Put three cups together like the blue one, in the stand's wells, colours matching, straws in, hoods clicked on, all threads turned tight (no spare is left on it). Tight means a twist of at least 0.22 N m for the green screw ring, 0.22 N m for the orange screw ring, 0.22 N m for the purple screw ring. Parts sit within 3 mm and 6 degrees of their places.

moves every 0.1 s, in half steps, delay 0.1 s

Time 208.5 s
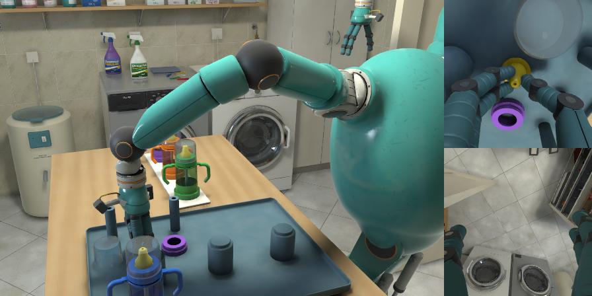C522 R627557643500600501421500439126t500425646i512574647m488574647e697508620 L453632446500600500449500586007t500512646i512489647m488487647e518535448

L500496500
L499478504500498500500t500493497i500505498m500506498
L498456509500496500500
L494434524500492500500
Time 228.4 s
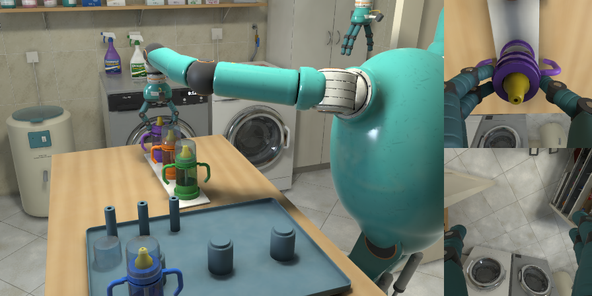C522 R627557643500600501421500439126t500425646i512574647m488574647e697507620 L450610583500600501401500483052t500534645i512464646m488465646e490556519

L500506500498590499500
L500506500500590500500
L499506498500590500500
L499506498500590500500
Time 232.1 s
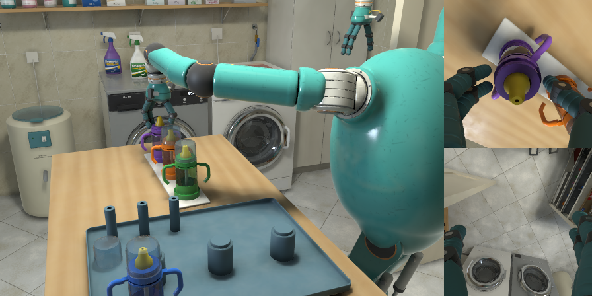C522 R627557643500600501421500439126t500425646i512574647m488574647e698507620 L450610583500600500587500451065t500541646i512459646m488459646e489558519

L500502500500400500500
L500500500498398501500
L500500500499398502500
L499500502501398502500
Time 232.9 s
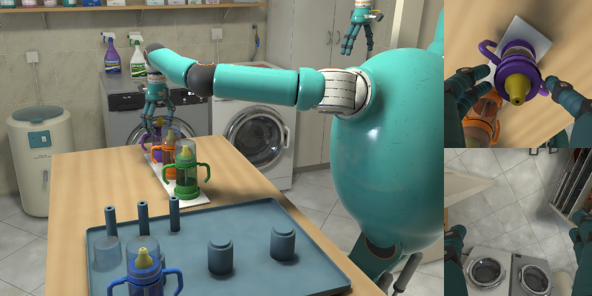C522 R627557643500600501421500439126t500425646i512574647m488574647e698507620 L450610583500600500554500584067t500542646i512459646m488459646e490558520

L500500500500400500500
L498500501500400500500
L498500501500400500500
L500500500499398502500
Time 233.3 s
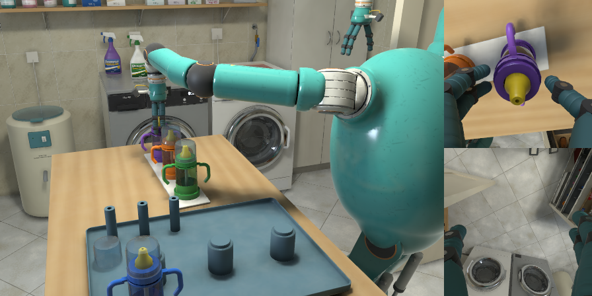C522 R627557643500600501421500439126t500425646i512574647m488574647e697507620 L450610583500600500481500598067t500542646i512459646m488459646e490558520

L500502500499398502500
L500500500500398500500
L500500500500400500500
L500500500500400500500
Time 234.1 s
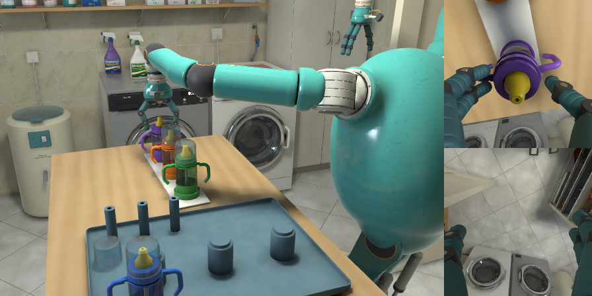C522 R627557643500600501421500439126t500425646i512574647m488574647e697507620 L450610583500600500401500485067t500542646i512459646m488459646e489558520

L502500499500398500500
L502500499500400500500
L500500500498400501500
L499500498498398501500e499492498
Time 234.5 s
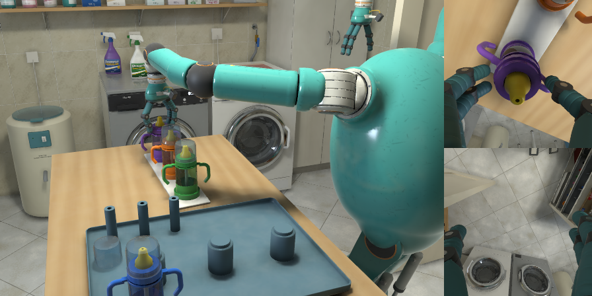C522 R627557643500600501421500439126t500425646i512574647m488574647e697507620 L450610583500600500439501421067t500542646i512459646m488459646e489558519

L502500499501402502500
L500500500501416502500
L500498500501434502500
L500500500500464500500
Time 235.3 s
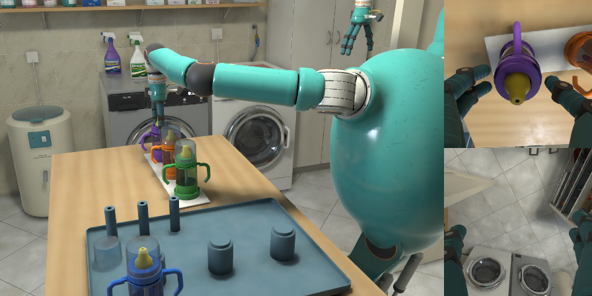C522 R627557643500600501421500439126t500425646i512574647m488574647e698508620 L450610583500600500522500402067t500542646i512459646m488459646e489557519

Lt500488499i500512500m500512500
Lt500488500i500512500m500512500
Lt500497500i500502500m500502500
L500502500t500487498i500508499m500508499
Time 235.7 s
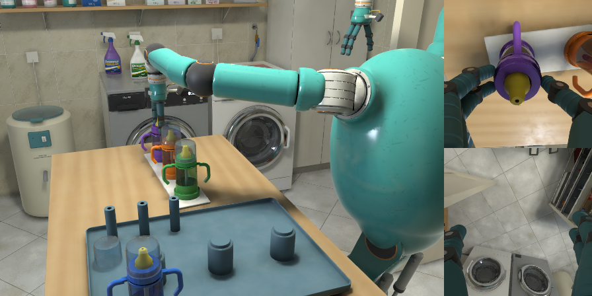C522 R627557643500600501421500439126t500425646i512574647m488574647e698508620 L450610583500600500522500402055t500537646i512465647m488465647e489557519

L500508500t500476493i500517496m500517496
L500512500t500471491i500522495m500522495
L500516500
L500516500t500470490i500524494m500524494
L500518500
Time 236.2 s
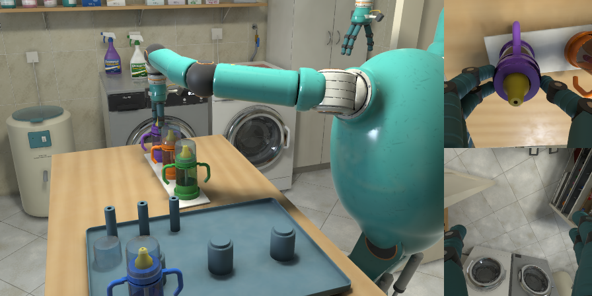C522 R627557642499600501421500439126t500425646i512574647m488574647e697508620 L450611583499600501522501402052t500534645i512465646m488466646e489557519

hold
L500520500
L500520500498504499500
L498518501498526499500
L498518501498552499500
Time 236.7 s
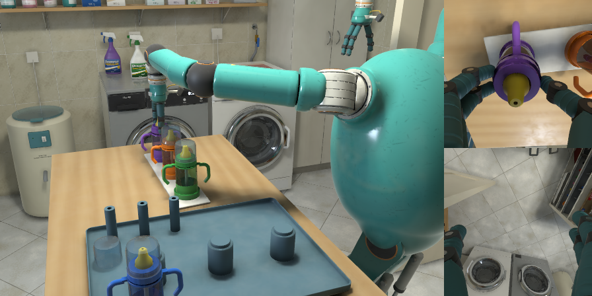C522 R627558642500600501421500439126t500425646i512574647m488574647e697508620 L450611583499600501518501402051t500534645i512466646m488466646e489557519

L500520500499572498500
L500520500499586498500
L498518501498592499500
L498518501498592499500
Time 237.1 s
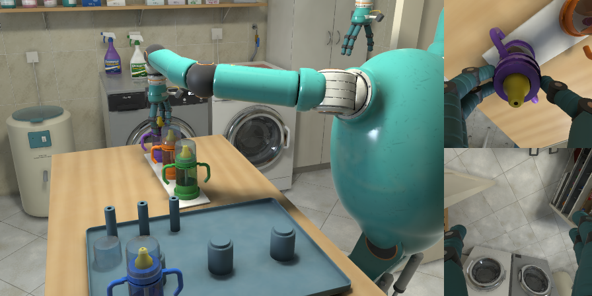C522 R627557642500600501421500439126t500425646i512574647m488574647e697508620 L450611583500600501464501407051t500534645i512466646m488466646e489558518

L500518500498592499500
L500520500498590499500
L500520500498590499500
L500518500498590499500
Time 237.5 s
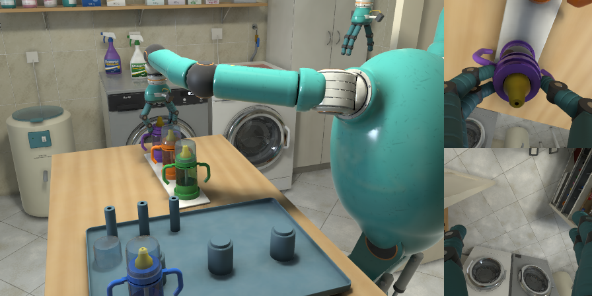C522 R627557643500600501421500439126t500425646i512574647m488574647e697508620 L450611583500600501414500450051t500534645i512466646m488466646e489558519

L500518500498590499500
L498520501498592499500
L500520500499592498500
L500518500499592498500
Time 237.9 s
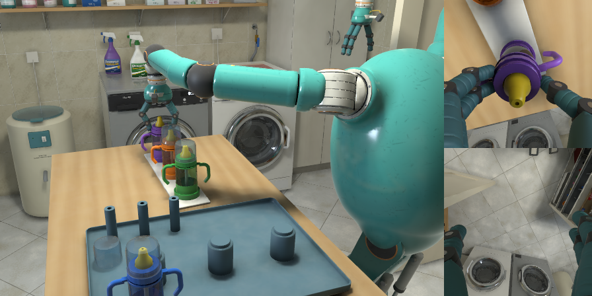C522 R627557643499600501421500439126t500425646i512574647m488574647e697508620 L450611584500600500401500514051t500534645i512466646m488466646e489558520

L498520499498592501500
L499520498498590501500
L499520498498590499500
L498520499498590499500
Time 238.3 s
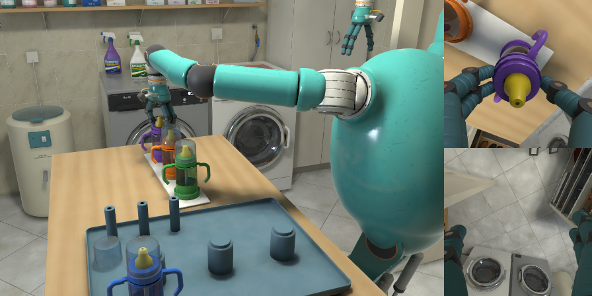C522 R627557643499600501421500439126t500425646i512574647m488574647e697508620 L450611584500600501432499573051t500534645i512466646m488466646e489558519

L498520499499592498500
L499520498499592498500
L498520499498584499500
L498520499498572501500
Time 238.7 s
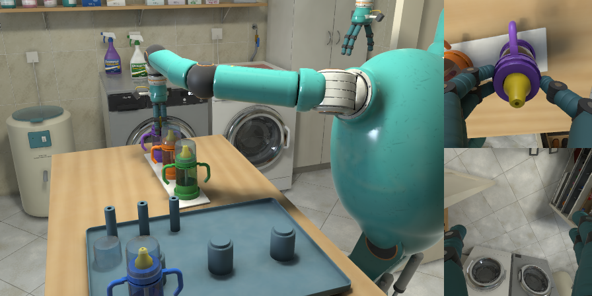C522 R627557642499600501421500439126t500425646i512574647m488574647e697508620 L450612584500600501492499600051t500534645i512465646m488466646e489559519

L498522499500562500500
L498522499499558498500
L498520499498556499500
L498522499498554499500
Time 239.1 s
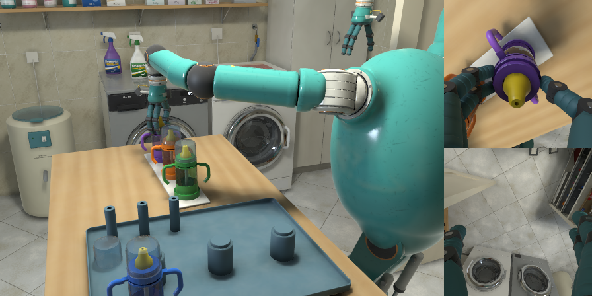C522 R627557642499600501421500439126t500425646i512574647m488574647e698508620 L450612584500600501537499593051t500534644i512465646m488466646e489559519

L498522499498554501500
L498522499500554500500
L500520500499546498500
L499522498498532499500
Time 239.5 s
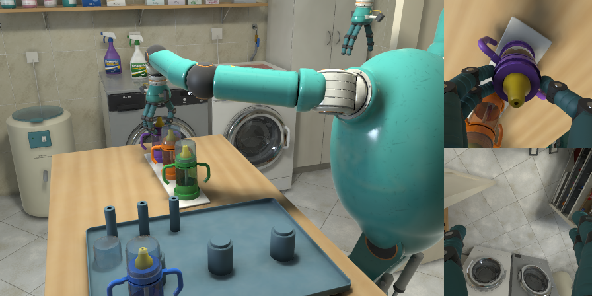C522 R627557642499600501421500439126t500425646i512574647m488574647e697508620 L450612584499600501569500573051t500534644i512465646m488466646e489559519

L499522498498524499500
L499522498498520499500
L498502501500494500500
hold
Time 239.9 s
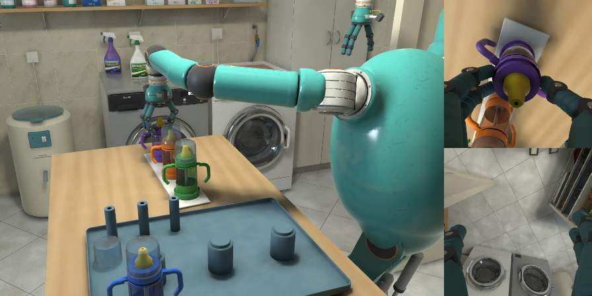C522 R627557643499600501421500439126t500425646i512574647m488574647e697508620 L450612584500600501578500563051t500534644i512465646m488466646e489559519

hold
hold
hold
L498502501t500483496i500514498m500514498
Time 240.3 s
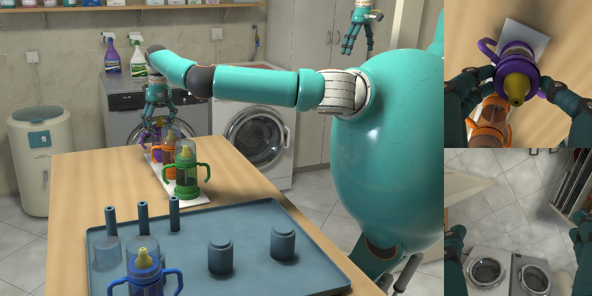C522 R627557643499600501421500439126t500425646i512574647m488574647e698508620 L450611584499600501575500566052t500534645i512465646m488465646e489559519

L500500500t500498500i500501500m500501500
L500498500t500501500i500499500m500499500
L500498500t500502500i500498500m500498500
L500494500t500503500i500497500m500497500
L500488500t500506500i500495500m500495500
L500474492500498500500
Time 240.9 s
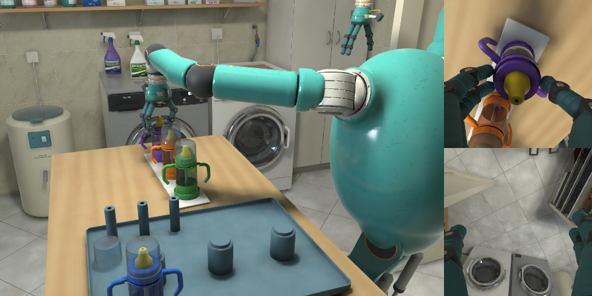C522 R627557643499600501421500439126t500425646i512574647m488574647e698508620 L450610584499600501575500566058t500537645i512462646m488463646e489558519

L498462478
L496460447500494500500i500499500
L493464419499492498500
L491468403499490498500
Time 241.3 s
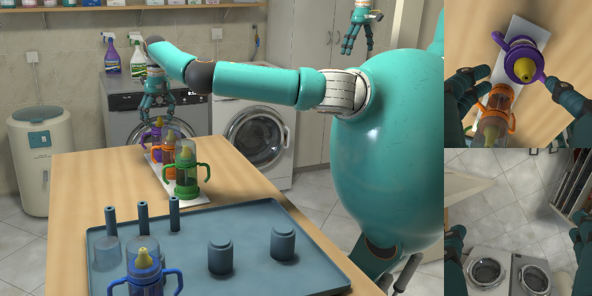C522 R627557643499600501421500439126t500425646i512574647m488574647e698508620 L450602576499600501573500569066t500542645i512459646m488459646e488553509

L490470401500488500500
L491470397498488501500
L491472397498490499500
L491484397499490498500
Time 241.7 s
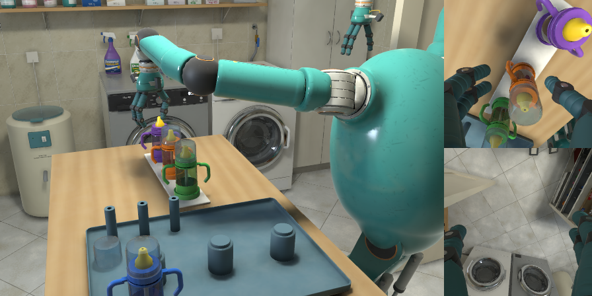C522 R627557643499600501421500439126t500425646i512574647m488574647e698508620 L448596556499600501567500574067t500542645i512459646m488459646e489550494

L491500397499488498500
L491512395499488498500
L489520395500490500500
L489526397500490500500
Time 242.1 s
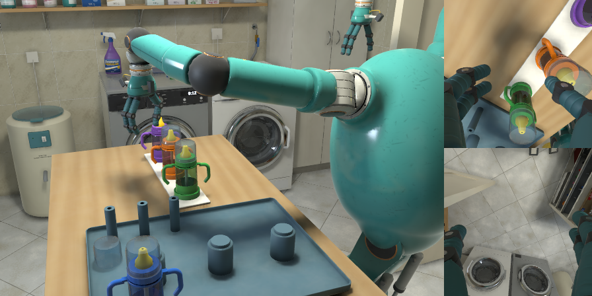C522 R627557643499600501421500439126t500425646i512574647m488574647e698508620 L446595533500600501561500579067t500542645i512459646m488459646e495545476

L492528399498488501500
L491526397498488501500
L491526397499490498500
L489526397499490498500
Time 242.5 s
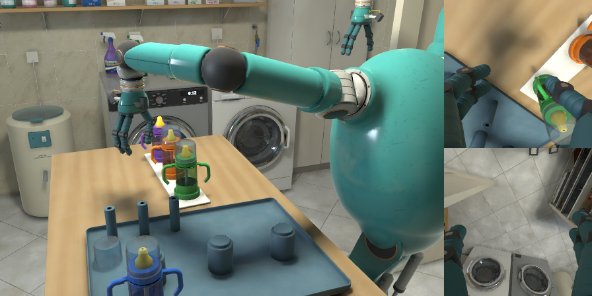C522 R627557643499600501421500439126t500425646i512574647m488574647e698508620 L443600511499600500554500584067t500542645i512459646m488459646e503540464

L489526397500490500500
L491524397500488500500
L491524397500488500500
L490526399500490500500
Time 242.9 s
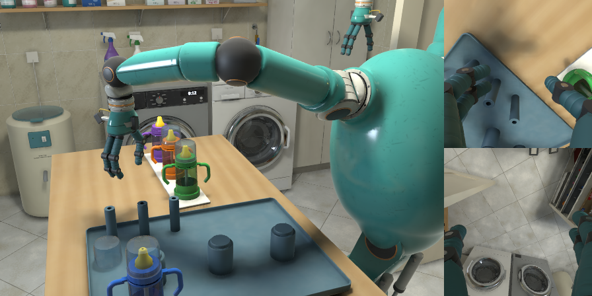C522 R627557643499600501421500439126t500425646i512574647m488574647e698508620 L441606488500600500547500588067t500542645i512459646m488459646e509535457

L491526397500490500500
L491526397500488500500
L491526397498488501500
L491528403498490501500
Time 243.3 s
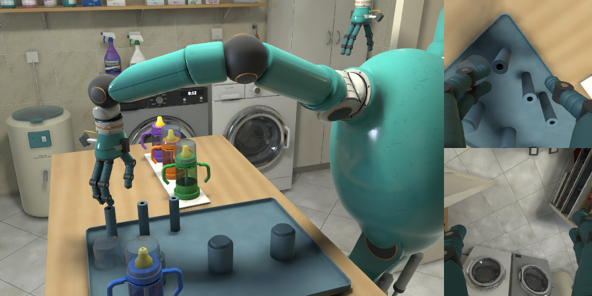C522 R627557643500600501421500439126t500425646i512574647m488574647e698508620 L439612465500600501539499592067t500542645i512459646m488459646e511534456

L491530413500490500500
L493528434500492500500
L494522454
L498512478498498501500
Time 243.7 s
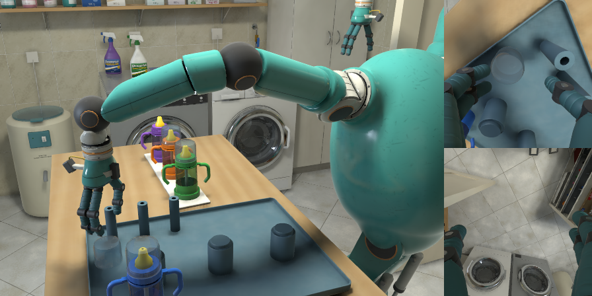C522 R626557643500600501421500439126t500425646i512574647m488574647e698508620 L437618446500600501532499595067t500542645i512459646m488459646e508538456

L500504492
hold
hold
L502518501
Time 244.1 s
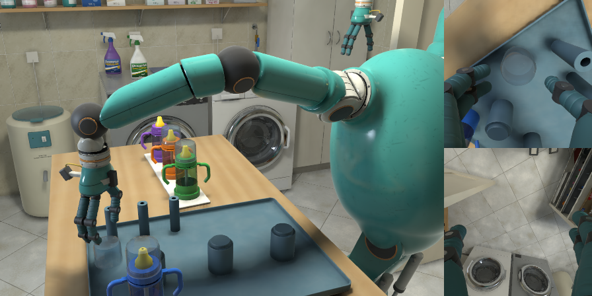C522 R627557643500600501421500439126t500425646i512574647m488574647e698508620 L437619443500600500531500595067t500542645i512459646m488459646e507539457

L502534501
L502540501
L502538499
L500530500
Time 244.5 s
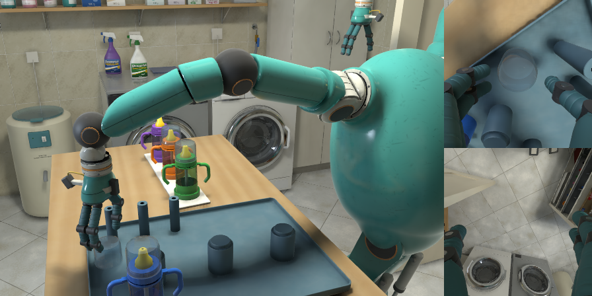C522 R627557643500600501421500439126t500425646i512574647m488574647e698508620 L437625443500600500531500595067t500542645i512459646m488459646e506541457

L500522500
L499510498
hold
hold
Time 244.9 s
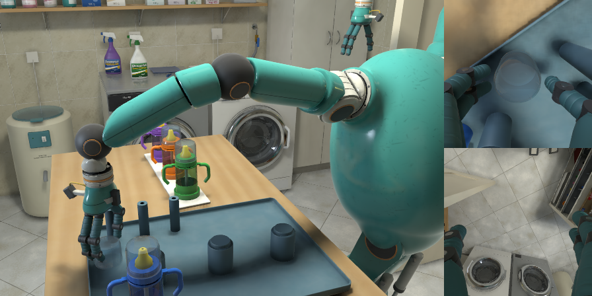C522 R626557643500600501421500439126t500425646i512574647m488574647e698508620 L437630443500600500531500595067t500542645i512459646m488459646e505543458

L500500500t500495500i500504500m500504500
L500502500i500510500m500510500
Lt500495500i500505500m500505500
Lt500495501i500505500m500505500
Lt500499501i500504500m500504500
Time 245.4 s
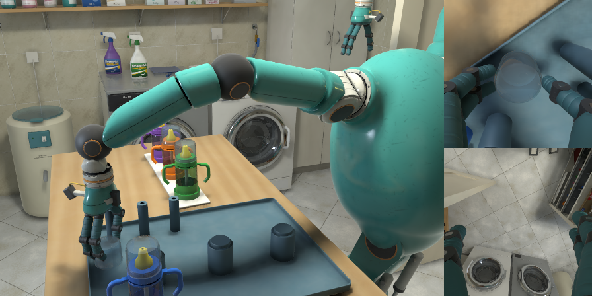C522 R627557643500600501421500439126t500425646i512574647m488574647e698508620 L437631443500600500531500595056t500538645i512465647m488465646e505543458

Lt500498500i500503500m500503500
Lt500494499i500505499m500505499
L500498500t500491498i500506499m500506499
L500478500
L500452500t500490498i500507499m500507499
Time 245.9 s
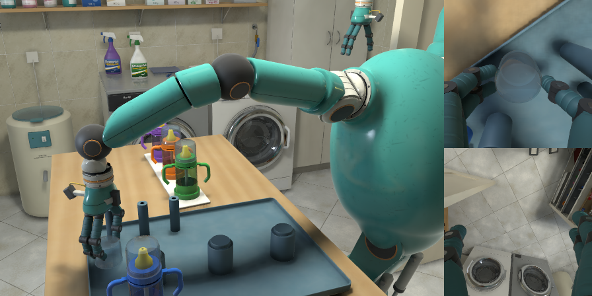C522 R627557643500600501421500439126t500425646i512574647m488574647e698508620 L437630443500600500531500595053t500537645i512466646m488467646e505543458

L501426502t500491499i500508499
L500408506
L498400517e519478487
L496402530
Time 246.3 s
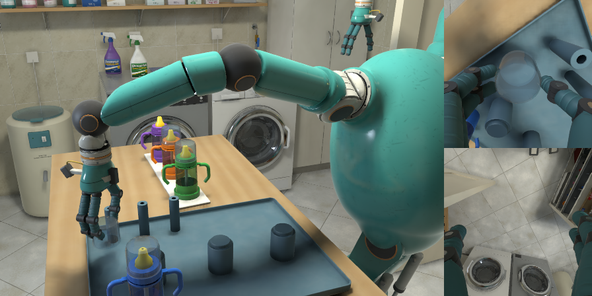C522 R627557643500600501421500439126t500425646i512574647m488574647e697508620 L437615444500600500531500595052t500536645i512467646m488467646e509537456

L493412543
L490424556
L488450578
L486474595
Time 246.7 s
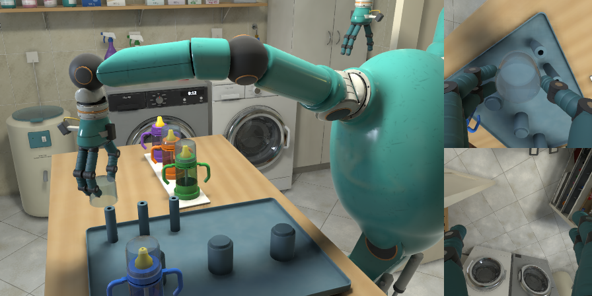C522 R627557643500600501421500439126t500425646i512574647m488574647e698508620 L436596453500600500531500595051t500535645i512467646m488467646e511534455

L486484601
L486486603
L490488604
L492488603
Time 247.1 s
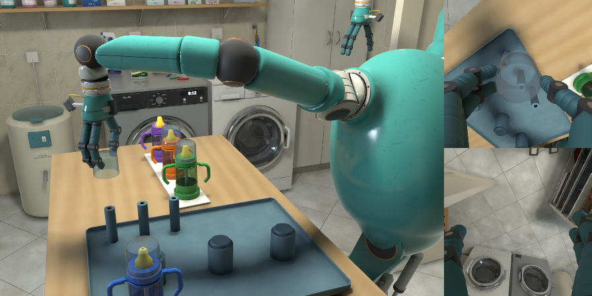C522 R626557643500600501421500439126t500425646i512574647m488574647e697508620 L433591474500600500531500595051t500536645i512467646m488467646e506537460

L494488603
L495488605
L499486604
L503486603e471514553
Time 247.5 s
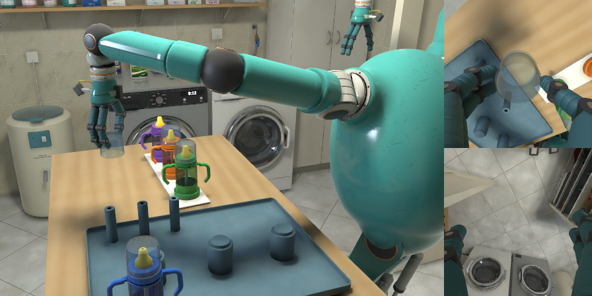C522 R627557643500600501421500439126t500425646i512574647m488574647e697508620 L432588497500600500531500595051t500536645i512467646m488467646e499542468

L507486606
L509486603
L513490604
L515486604
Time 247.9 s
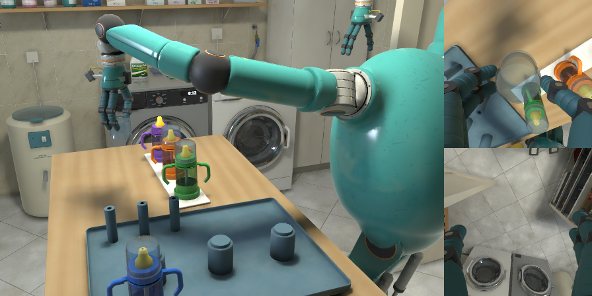C522 R627557643500600501421500439126t500425646i512574647m488574647e697507620 L433584520500600500531500595051t500536645i512467646m488467646e493545480

L519486603
L521486602
L525486601
L527488602
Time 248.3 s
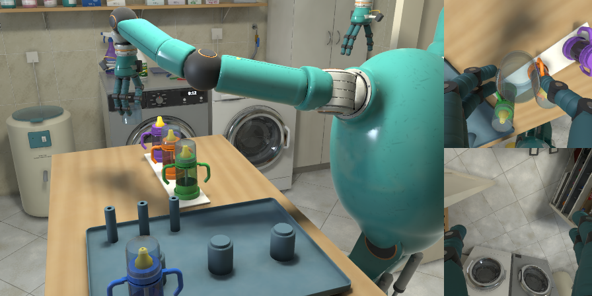C522 R627557643500600501421500439126t500425646i512574647m488574647e697507620 L437581543500600500531500595051t500536645i512467646m488467646e490546495

L526488599e501488574
L529488600e507480575
L533488599
L532492595
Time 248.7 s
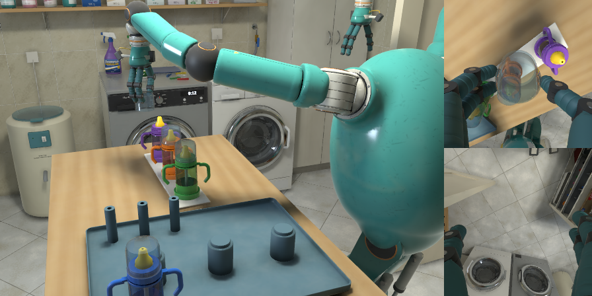C522 R626557643500600501421500439126t500425646i512574647m488574647e697508620 L443578565500600500532500595051t500536645i512467646m488467646e490544512

L524508576
L519528557
L511556532
L503574512
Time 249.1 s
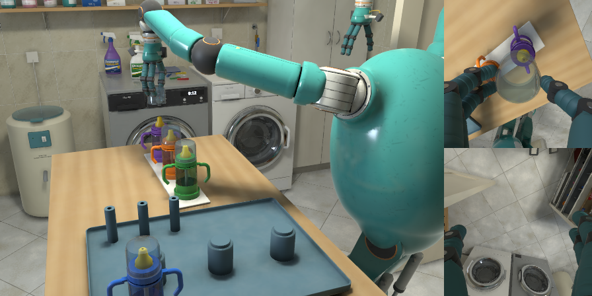C522 R627557643500600501421500439126t500425646i512574647m488574647e697508620 L449580582500600500532500595051t500536645i512467646m488467646e492544525

L500568500
L499548498
L500524500
hold
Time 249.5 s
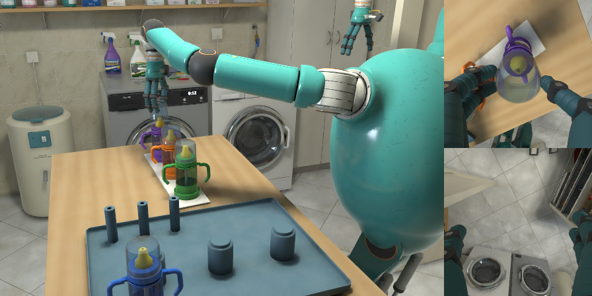C522 R626557643500600501421500439126t500425646i512574647m488574647e697508620 L450594584500600500532500595052t500536645i512467646m488467646e491551523

hold
hold
L502506499500506500500
L502512499500514500500
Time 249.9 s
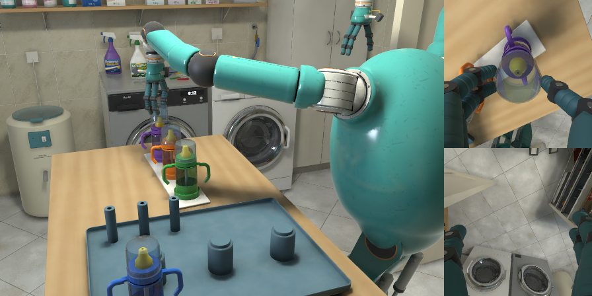C522 R627557643500600501421500439126t500425646i512574647m488574647e698508620 L450595584500600500533500594052t500536645i512467647m488467646e490552522

L499516498500524500500
L499516498500530500500
L500514500500532500500
L500508500500532500500
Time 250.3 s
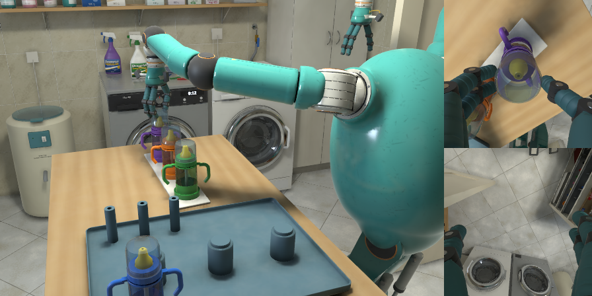C522 R627557643500600501421500439126t500425646i512574647m488574647e697508620 L450598584500600500549500587052t500536646i512467647m488467646e490553522

L500504500500534500500
L500502500500534500500
L500504500500532500500
L500504500500532500500
